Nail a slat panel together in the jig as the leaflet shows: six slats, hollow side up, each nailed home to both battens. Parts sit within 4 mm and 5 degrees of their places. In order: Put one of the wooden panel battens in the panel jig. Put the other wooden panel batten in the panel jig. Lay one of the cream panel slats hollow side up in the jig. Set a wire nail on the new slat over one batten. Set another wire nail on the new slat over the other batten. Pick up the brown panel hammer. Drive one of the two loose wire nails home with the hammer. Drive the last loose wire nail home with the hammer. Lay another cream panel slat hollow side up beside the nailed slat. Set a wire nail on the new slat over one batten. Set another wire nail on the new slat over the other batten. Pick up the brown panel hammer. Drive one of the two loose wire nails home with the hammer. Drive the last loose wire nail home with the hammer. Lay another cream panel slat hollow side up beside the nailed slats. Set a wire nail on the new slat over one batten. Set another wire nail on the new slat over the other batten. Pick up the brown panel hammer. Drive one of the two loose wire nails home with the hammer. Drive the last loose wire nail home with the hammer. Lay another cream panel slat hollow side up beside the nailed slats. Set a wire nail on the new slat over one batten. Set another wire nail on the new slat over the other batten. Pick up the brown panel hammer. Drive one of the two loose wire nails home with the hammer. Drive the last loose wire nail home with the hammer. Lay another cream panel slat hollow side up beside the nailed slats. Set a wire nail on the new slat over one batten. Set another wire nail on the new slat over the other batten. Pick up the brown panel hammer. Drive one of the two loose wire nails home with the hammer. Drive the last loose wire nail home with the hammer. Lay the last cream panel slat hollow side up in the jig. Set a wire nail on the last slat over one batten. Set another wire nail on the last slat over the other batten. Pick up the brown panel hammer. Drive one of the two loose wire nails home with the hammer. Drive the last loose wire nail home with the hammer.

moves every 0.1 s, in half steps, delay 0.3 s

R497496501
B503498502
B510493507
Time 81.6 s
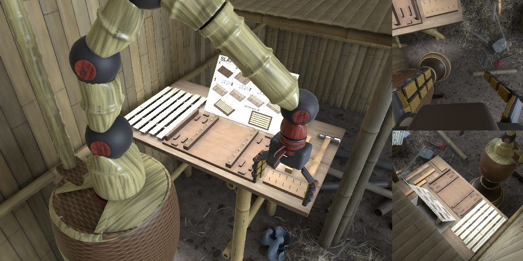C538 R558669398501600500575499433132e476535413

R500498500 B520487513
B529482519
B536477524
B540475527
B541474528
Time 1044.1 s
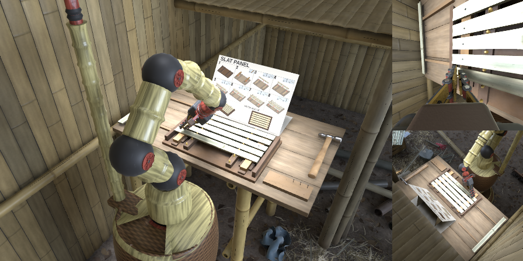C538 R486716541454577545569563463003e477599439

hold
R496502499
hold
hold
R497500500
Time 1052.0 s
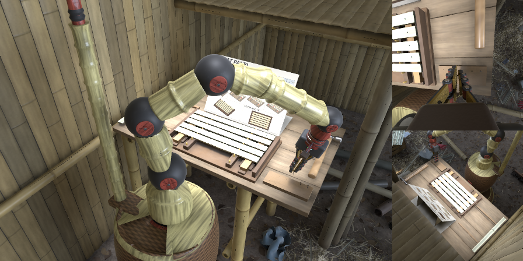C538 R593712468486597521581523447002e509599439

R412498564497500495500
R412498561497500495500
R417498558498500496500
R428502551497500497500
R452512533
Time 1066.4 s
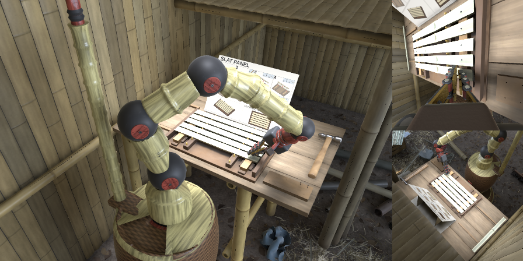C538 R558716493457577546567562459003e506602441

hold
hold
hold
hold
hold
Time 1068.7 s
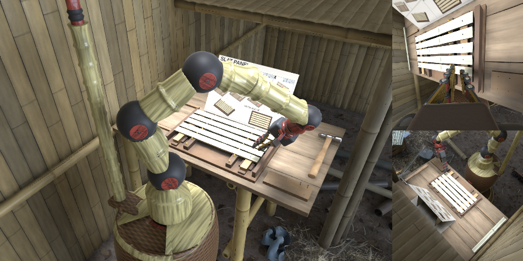C538 R564706492460581542569557456014e503598440

R558498522473498473500
R560498523471498472500
R560500523471500472500
R561500522471500472500
R564500522476500473500
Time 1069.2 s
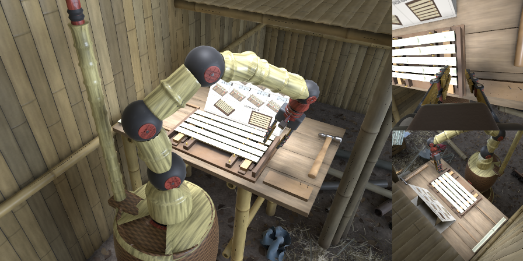C538 R578705497478595522579531447042e504597446

R578504529485500481500
R594506535
R604512539
R606514537
R603512537
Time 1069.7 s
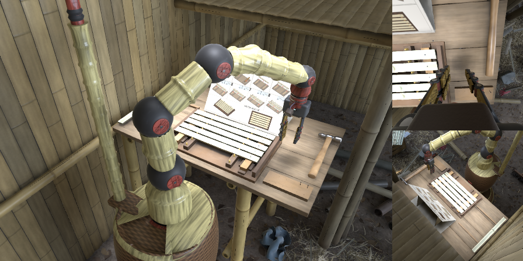C538 R595706504499600500583501444042e511599455

R601510536
R601512536501500499500
R601514536
R594518538
R582522535
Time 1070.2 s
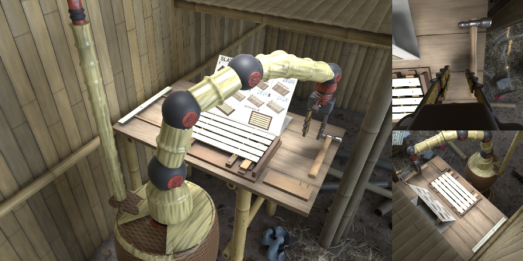C538 R623709515499600500583500444042e535612466

R554528529
R530528521
R509516511
R500502503
hold
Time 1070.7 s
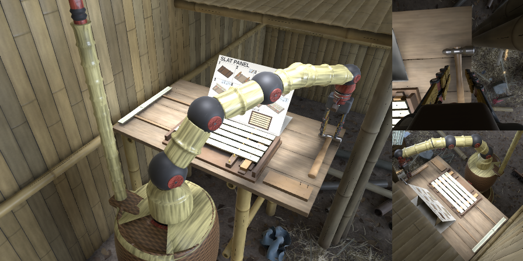C538 R647716525499600499583501444042e554631476

hold
hold
hold
hold
hold
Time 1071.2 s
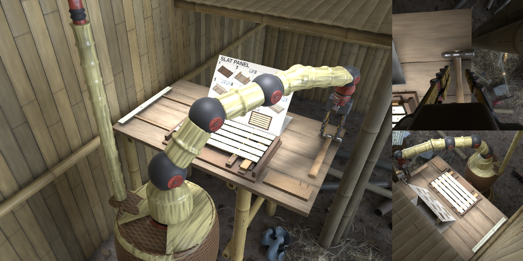C538 R648718526500600500583500444042e556634477

hold
hold
R496494499
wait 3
R504512504500498500500
R510528506500496500500
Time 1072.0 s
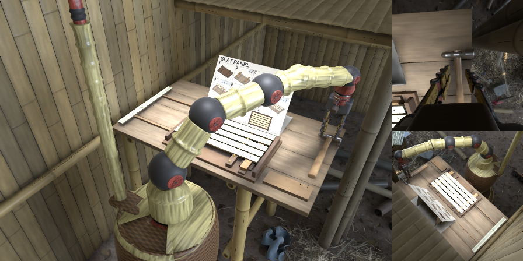C538 R648717526500600500583500444042e556634477

R507542507500496500500
R503544503
R497538500
R496530499
R496516499
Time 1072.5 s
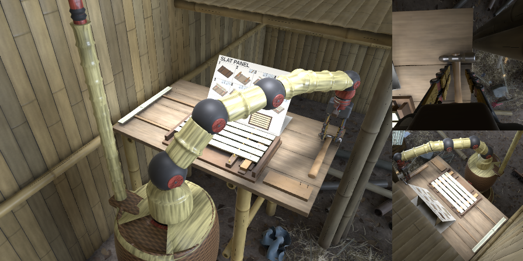C538 R650725527499600500584501446042e558638478

hold
hold
R499494499500500500460
R499494499500500500460
R499496499500500500460
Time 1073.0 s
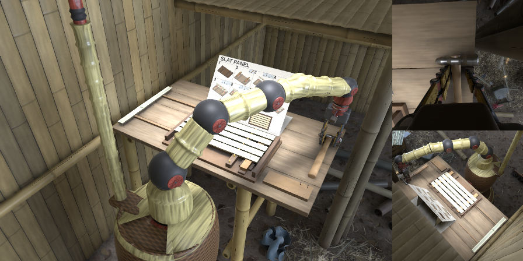C538 R650731527500600500584500446042e559641478

Re502524504
R496496499500500500460
Re502520504
hold
hold
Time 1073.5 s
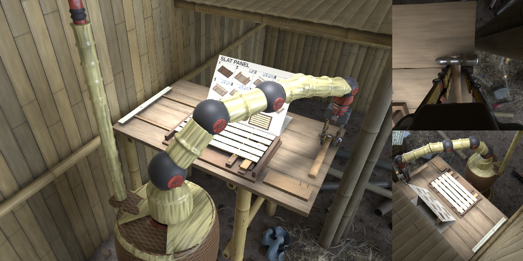C538 R650731527499600500584501446031e559642478

hold
hold
hold
hold
R499474499
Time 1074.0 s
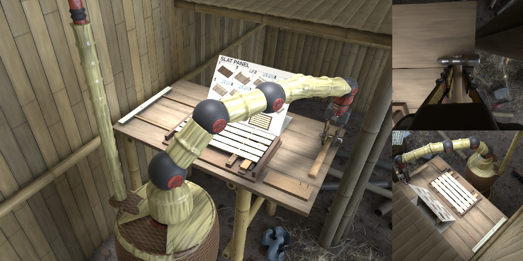C538 R650731527499600500584501446024e559642478

R496452499
R487424494504502501500
R472410486507502507500
R457418476514506515500
R446438468519510524500
R438454461520510528500
R435454462522510530500
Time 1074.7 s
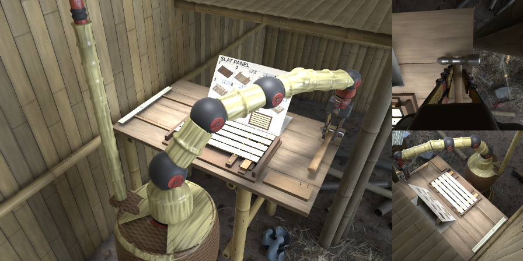C538 R648719526497600503583504445024e556635476

R431452463523512528500
R431452460523512528500
R432454462522510530500
R431458463522510530500
R430462468523510528500
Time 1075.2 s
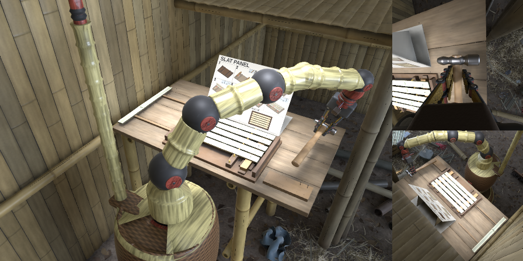C538 R632706517476594522574533441024e552622464

R427462468526512525500
R430466470527514521500
R430470473528516517500
R432474477529518515500
R431476479531518514500
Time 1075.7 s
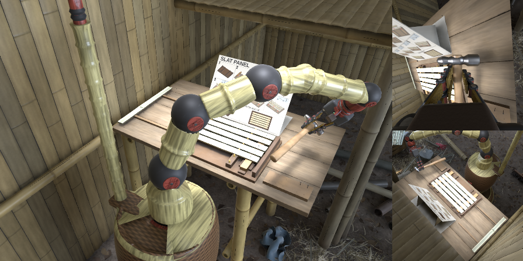C538 R615697508459579544556561444024e545613452

R431478479531518514500
R428478479531518514500
R428480479531518514500
R429480480529516512500
R429480480529516512500
